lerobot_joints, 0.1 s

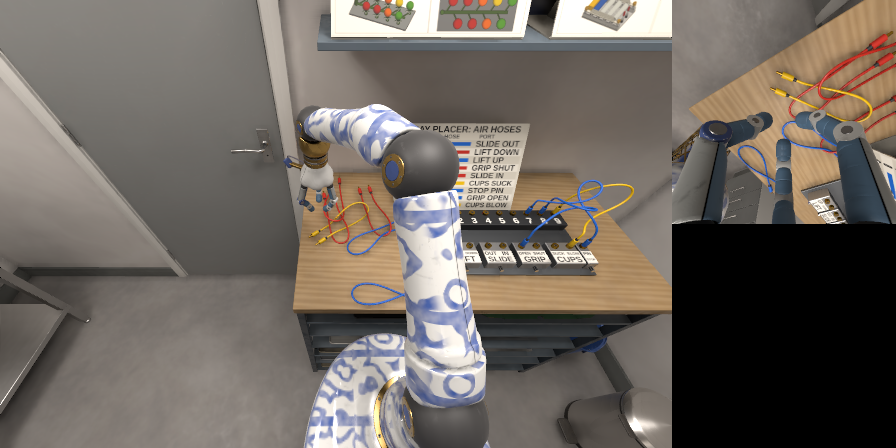R joints -7 40 24 76 -16 68 91, 565 201 170, -1 0 -100, 52 -86 -1, 30, tips 0 -23 147, 20 11 147, -20 11 147. Torso joints 594. Base. Head 0 50. Camera 16 151 734, 64 0 -77, 0 -100 0
{"j1.pos": -6.8, "j2.pos": 39.8, "j3.pos": 24.0, "j4.pos": 75.9, "j5.pos": -16.0, "j6.pos": 68.0, "j7.pos": 90.7, "grip.pos": 21, "thumb_x.pos": 0.0, "thumb_y.pos": -22.9, "thumb_z.pos": 146.8, "index_x.pos": 19.9, "index_y.pos": 11.4, "index_z.pos": 146.9, "middle_x.pos": -19.9, "middle_y.pos": 11.0, "middle_z.pos": 146.9, "t1.pos": 594.2, "forward.pos": 0.0, "left.pos": 0.0, "turn_left.pos": 0.0, "pan.pos": 0.0, "tilt.pos": 50.0}

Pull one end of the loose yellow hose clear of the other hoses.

{"j1.pos": -5.9, "j2.pos": 44.9, "j3.pos": 23.2, "j4.pos": 78.4, "j5.pos": -17.2, "j6.pos": 60.4, "j7.pos": 86.8, "grip.pos": 21, "thumb_x.pos": 0.0, "thumb_y.pos": -22.9, "thumb_z.pos": 146.8, "index_x.pos": 20.0, "index_y.pos": 11.4, "index_z.pos": 146.9, "middle_x.pos": -19.1, "middle_y.pos": 11.5, "middle_z.pos": 147.0, "t1.pos": 594.3, "forward.pos": 0.0, "left.pos": 0.0, "turn_left.pos": 0.0, "pan.pos": 0.0, "tilt.pos": 50.0}
